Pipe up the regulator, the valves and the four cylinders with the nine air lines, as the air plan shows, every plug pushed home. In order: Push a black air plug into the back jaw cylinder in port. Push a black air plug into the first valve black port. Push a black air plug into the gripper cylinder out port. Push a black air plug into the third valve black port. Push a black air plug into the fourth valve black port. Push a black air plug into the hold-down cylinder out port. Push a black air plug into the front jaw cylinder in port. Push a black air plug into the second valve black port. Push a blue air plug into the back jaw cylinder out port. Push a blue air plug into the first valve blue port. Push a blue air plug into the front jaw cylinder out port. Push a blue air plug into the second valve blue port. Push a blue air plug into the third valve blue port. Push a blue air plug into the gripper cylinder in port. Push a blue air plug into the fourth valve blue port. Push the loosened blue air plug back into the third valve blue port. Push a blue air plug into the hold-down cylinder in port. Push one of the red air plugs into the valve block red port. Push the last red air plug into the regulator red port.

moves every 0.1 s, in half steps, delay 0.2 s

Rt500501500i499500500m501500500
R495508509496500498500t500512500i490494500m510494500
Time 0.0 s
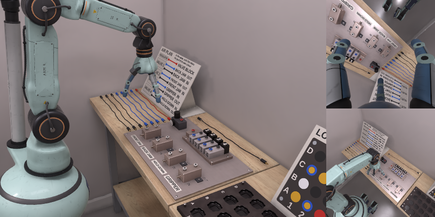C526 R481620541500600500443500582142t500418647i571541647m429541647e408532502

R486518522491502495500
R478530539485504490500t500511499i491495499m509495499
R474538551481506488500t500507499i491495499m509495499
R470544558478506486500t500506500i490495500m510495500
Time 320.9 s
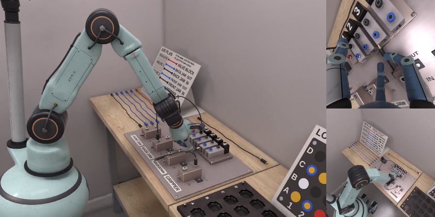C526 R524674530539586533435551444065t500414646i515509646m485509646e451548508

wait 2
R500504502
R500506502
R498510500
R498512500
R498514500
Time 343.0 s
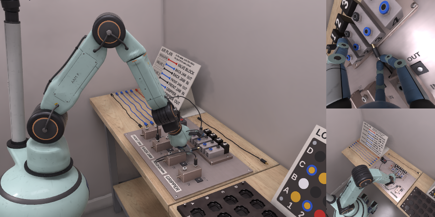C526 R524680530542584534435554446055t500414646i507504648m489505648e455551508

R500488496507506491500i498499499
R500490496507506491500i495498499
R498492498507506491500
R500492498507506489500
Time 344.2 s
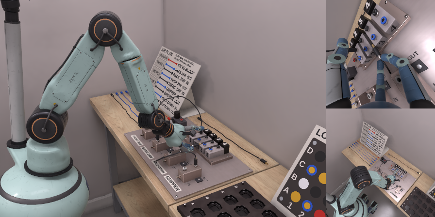C526 R524674528559571539441571461055t500414646i509505647m491504647e454550506

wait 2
R498496500
R498492498502502498500
R500490498504502496500
R500488496504504496500
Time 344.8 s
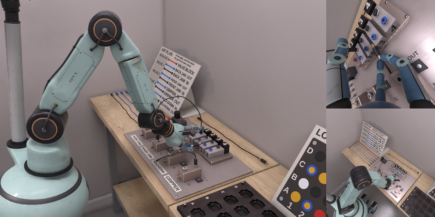C526 R524673528560570539441571462055t500414646i509505647m491504647e453549506

R500488496504504496500
R500488496501504494500
R500486498501506494500
R500486498504506496500
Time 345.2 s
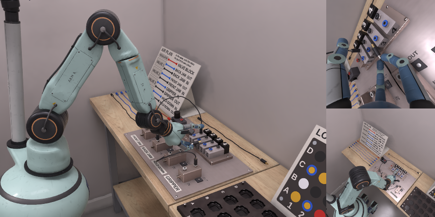C526 R524671527563567539443574465055t500414646i509505647m491504647e452548506

R500490498
R500494500502502498500
hold
R498498500
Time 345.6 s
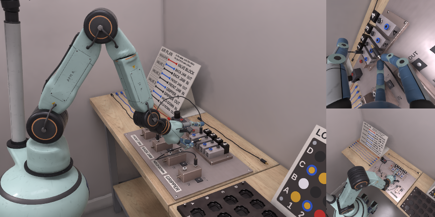C526 R524668527566565538444576468055t500414646i509505647m491504647e450547506

hold
R500500500
hold
hold
R500496500
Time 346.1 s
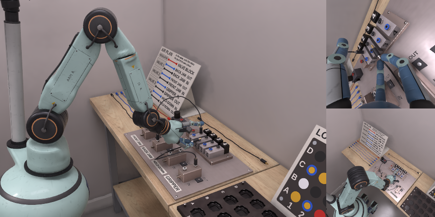C526 R524668527566565538444576468055t500414646i509505647m491504647e450547506

R502492502
R502490502
R504488502
R504486502
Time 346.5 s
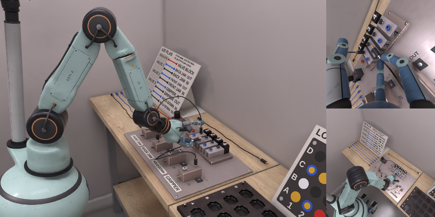C526 R524667527566565538444576468055t500414646i509505647m491504647e449546506

R504486502
R502490502
R502494502
hold
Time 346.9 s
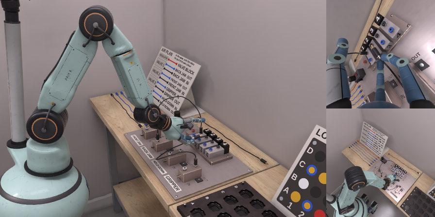C526 R525664527566565538444576468055t500414646i509505647m491504647e447545506

R502498500
hold
hold
hold
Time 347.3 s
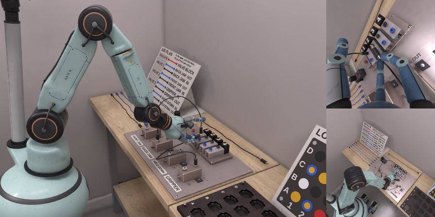C526 R525664528566565538444576468055t500414646i509505647m491504647e447545506

Rt500505500
Rt500510502
Rt500528507
Rt500528506
Rt500528503
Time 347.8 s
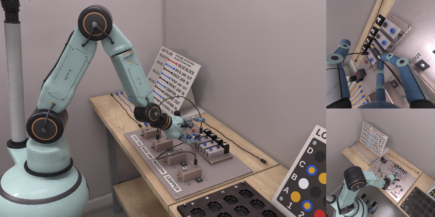C526 R525664528566565538444576468043t500431650i509505647m491504647e447545506

Rt500528500
Rt500525499
Rt500521498
Rt500519497
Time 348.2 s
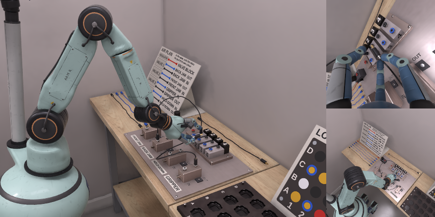C526 R525664528566565538444576468020t500465652i509505647m491504647e447545506

Rt500518497
Rt500516497
Rt500513497
Rt500510497
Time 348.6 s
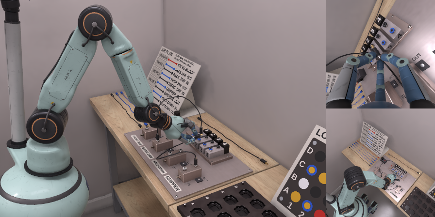C526 R525664528566565538444576468008t500484648i509505647m491504647e447545506

Rt500505499
hold
hold
hold
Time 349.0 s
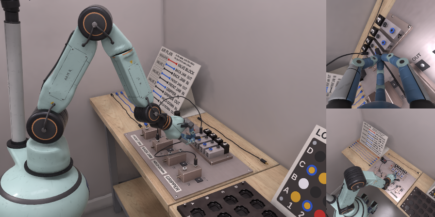C526 R525664528566565538444576468002t500492647i509505647m491505647e447545506

hold
hold
R504496502496504502500
R508492503491506505500t500500499
R513486505487510510500
